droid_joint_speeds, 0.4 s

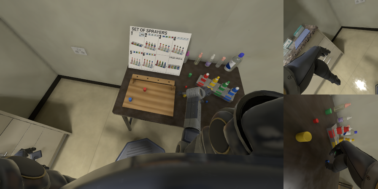R joints 18 -1 12 85 -42 -52 12, 347 -503 34, -33 -46 -82, 80 -60 2, 17, tips 15 24 124, 15 69 126, 6 43 74, -10 40 66, -22 39 60. L joints 49 -22 32 130 32 -79 -32, 179 430 164, 0 0 -100, -77 -64 0, 96, tips 15 12 123, 21 -106 124, 4 -106 125, -13 -107 122, -28 -104 102. Torso joints 651. Base. Camera 95 -14 743, 46 -10 -88, -21 -98 0

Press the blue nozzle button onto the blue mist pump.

[0.22, 0.01, 0.23, 0.18, 1.05, 0.04, -0.57, 0.83, 0.000, 0.000, 0.000, 0.000, 0.000, 0.000, 0.000, 0.000, 0.000, 0.000, 0.000, 0.000, 0.000, 0.000, 0.000, 0.00, 0.00, 0.00, 0.00, 0.00, 0.00, 0.00, 0.00, 0.000, 0.000, 0.000, 0.000, 0.000, 0.000, 0.000, 0.000, 0.000, 0.000, 0.000, 0.000, 0.000, 0.000, 0.000, 0.000, 0.000, 0.000, 0.000]
